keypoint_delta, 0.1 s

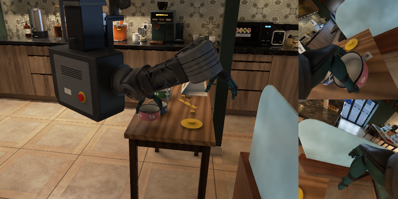R 315 385 1033, 5 99 14, 90 1 -43, 96, tips 15 -12 123, 21 106 124, 4 106 125, -13 107 122. L 2 567 1235, 8 100 2, -98 8 -19, 96, tips 16 17 120, 21 -113 120, 4 -112 123, -13 -110 120. Base. Camera 1438, 0 38 93, 100 0 0

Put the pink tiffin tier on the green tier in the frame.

R500500500 L508466547501500498500500502t498492502i499513504m500505500r500500499 B500500500
